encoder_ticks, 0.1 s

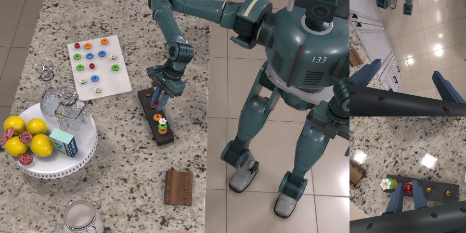R joints 106 76 -95 125 -107 85 67, 448 -337 122, 48 -14 -87, -29 -96 0, 19. L joints 135 35 -98 77 -57 115 -133, 434 207 353, 0 0 -100, 0 100 0, 110. Torso joints 377. Base. Camera 1266 259 1526, -48 -31 -83, -55 84 0
3260,2907,969,3474,826,3011,2806,19,3587,2445,928,2924,1405,3356,533,110,377,0,0,2048

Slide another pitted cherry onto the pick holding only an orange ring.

3252,2906,966,3474,818,3004,2810,12,3587,2445,928,2923,1405,3356,533,110,377,0,0,2048
